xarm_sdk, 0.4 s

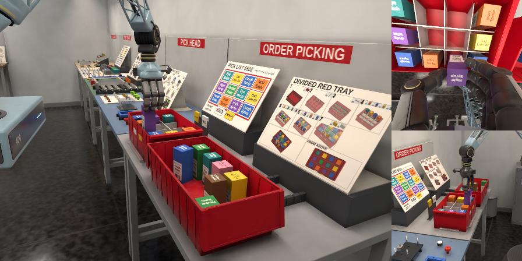R 529 461 230, 1 -5 -100, 18 -98 5, 43, tips 0 -33 176, 30 26 177, 0 33 178, -30 33 178. Base. Camera 380 -726 508, 27 91 -31, 96 -28 2
arm.set_servo_cartesian([529.4, 460.9, 229.8, 177.2, 0.0, 10.3])
arm.set_gripper_position(240)
arm.move_thumb(0.0, -33.3, 175.8)
arm.move_index(30.3, 26.1, 177.4)
arm.move_middle(0.0, 33.0, 178.3)
arm.move_ring(-30.3, 32.6, 178.1)
base.move(0.0, 0.0, 0.0)

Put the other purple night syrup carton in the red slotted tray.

arm.set_servo_cartesian([530.2, 460.3, 149.2, 177.4, -0.4, 10.1])
arm.set_gripper_position(154)
arm.move_thumb(0.0, -24.4, 173.8)
arm.move_index(30.3, 26.4, 177.5)
arm.move_middle(0.0, 25.3, 176.5)
arm.move_ring(-30.3, 26.9, 177.0)
